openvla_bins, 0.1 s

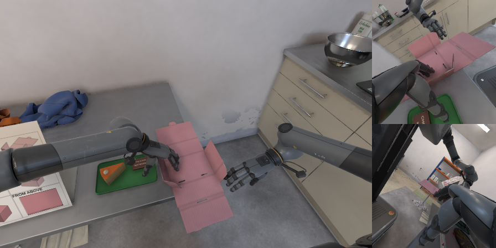R 210 224 661, -43 74 52, -83 -10 -55, 96, tips 17 -13 122, 29 106 123, 6 107 125, -18 107 121. L -93 170 662, -5 81 58, -94 16 -31, 96, tips 17 13 122, 29 -106 123, 6 -107 124, -18 -107 121. Base. Camera 1424, 0 -69 -73

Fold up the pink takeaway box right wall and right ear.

124 129 127 128 128 128 255 128 128 128 128 128 128 128 128 128 128 128 128 128 128 128 128 128 128 255 128 128 128 128 128 128 128 127 128 128 128 128 128 128 128
